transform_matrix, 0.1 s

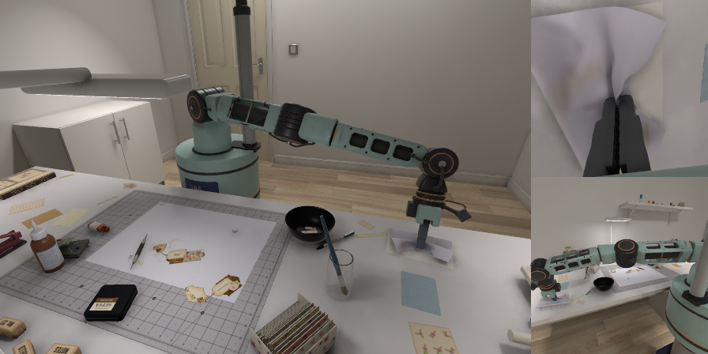R 328 734 733, 31 -3 -95, 95 -9 31, 2. Camera 971 555 1231, -84 -30 -44, -32 95 -3
matrix: 0.095 0.945 0.312 0.328 0.995 -0.090 -0.031 0.734 -0.001 0.314 -0.949 0.733; gripper: 0.002

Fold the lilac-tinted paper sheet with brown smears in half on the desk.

matrix: 0.095 0.948 0.305 0.327 0.995 -0.091 -0.027 0.734 0.003 0.306 -0.952 0.735; gripper: 0.022
